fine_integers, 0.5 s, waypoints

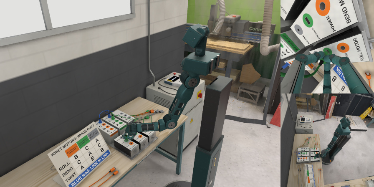R 460 221 119, 42 -2 -91, -42 88 -21, 11, tips 0 -18 152, -2 -1 147, -18 11 152. Base. Camera -475 1187 1252, 56 -68 -48, -78 -63 -2
45987,22096,11853,-6583,26400,-1680,1079,0,-1784,15197,-178,-103,14743,-1835,1059,15153,0,0,0

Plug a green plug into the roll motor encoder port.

46036,22034,11452,-6580,26398,-1679,0,0,-258,14463,-1207,-662,13965,-19,-50,14200,-23,0,0
